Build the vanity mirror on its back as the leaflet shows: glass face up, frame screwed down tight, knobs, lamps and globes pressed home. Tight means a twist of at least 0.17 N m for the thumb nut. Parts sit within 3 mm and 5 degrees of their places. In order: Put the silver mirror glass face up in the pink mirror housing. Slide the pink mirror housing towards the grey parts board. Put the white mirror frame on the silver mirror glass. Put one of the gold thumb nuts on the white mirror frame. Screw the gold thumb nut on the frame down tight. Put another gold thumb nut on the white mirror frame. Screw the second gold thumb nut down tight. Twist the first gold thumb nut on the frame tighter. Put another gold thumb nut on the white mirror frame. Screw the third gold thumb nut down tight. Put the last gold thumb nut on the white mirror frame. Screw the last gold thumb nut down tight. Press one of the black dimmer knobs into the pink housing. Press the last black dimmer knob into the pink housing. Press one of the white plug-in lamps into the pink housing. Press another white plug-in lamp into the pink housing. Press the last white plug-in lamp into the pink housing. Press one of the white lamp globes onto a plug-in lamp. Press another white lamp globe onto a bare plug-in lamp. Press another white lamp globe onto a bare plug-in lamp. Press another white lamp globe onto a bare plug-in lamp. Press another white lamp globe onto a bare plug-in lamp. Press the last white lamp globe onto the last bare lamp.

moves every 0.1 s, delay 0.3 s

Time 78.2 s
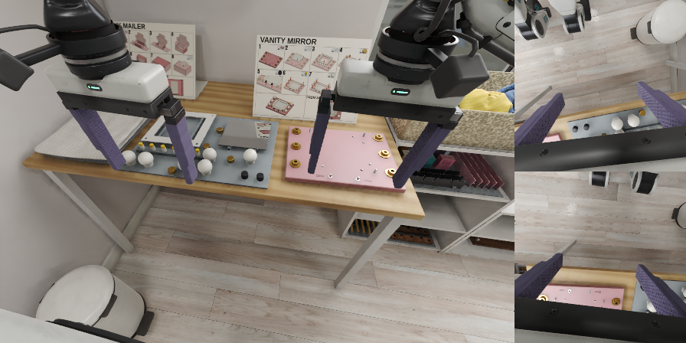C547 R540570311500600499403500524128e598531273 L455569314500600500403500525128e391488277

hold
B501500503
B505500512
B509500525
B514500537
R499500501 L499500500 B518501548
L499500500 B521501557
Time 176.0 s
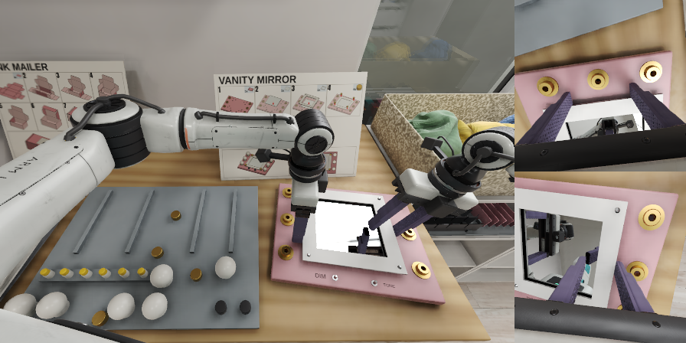C547 R575621315476597503596524486050e623545245 L524622322504600498516501599100e448549315

R502499500 L499499501
hold
L499500500
hold
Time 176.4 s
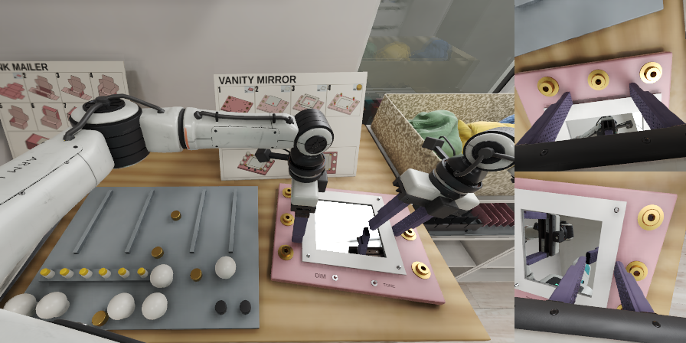C547 R576621315477597504596524486050e624545245 L524622322504600498515501599100e447548315

hold
hold
R501495500 L499494501
R501490500 L499488501501500501500
R503484499 L499481500501500502500
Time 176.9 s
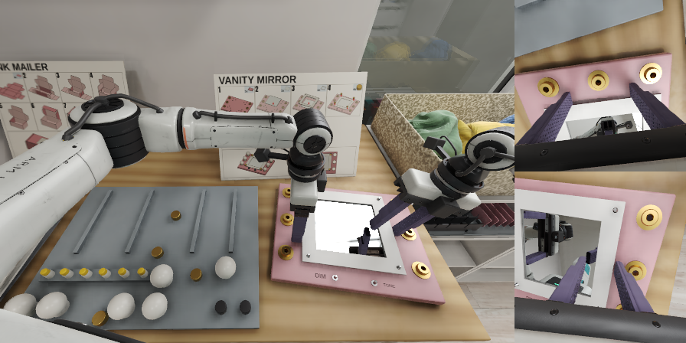C547 R576621315476597504596524486050e624545245 L524622322504600498515501599100e447548315

R505481497 L498476499501500502500
R509483495500500503500 L494475498501499503500
R512488491500499506500 L488478497500497503500
R514492489501499507500 L484485496500492501500
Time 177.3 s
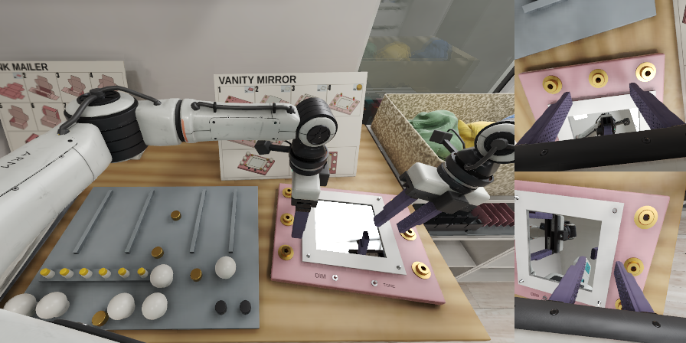C547 R577615314476597504596524486050e625542243 L523614322502600500515500599100e447544315

R515495488501500506500 L479492495500487500490e481493502
R515496488501500506500e508498479 L475496494500484500500
R515496488500500507500 L473498493499484500478e474500499
R512496491500500506500 L473499493499484501500e474504498
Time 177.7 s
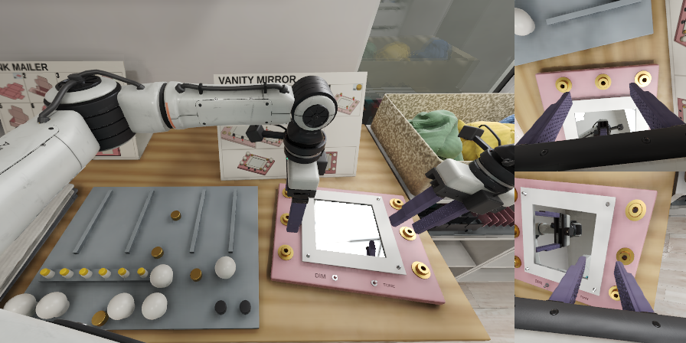C547 R583609310468595505594533487050e628541235 L516606321500600501503499600100e441539316

R509500493500500504500 L472502493499484501471e474502498
Re502503494 L472500494500484500500
R501499498 L473499493500484500488
R500498500 L473498493500484500500
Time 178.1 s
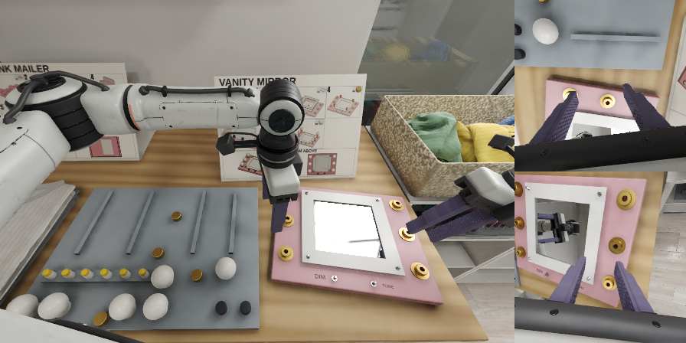C547 R589609305460591506590541487050e631541228 L504607318500600500478500597067e429539315

L472500493499484501489
L472499494499484501500
L472499493499484500496
L472500493499485500500
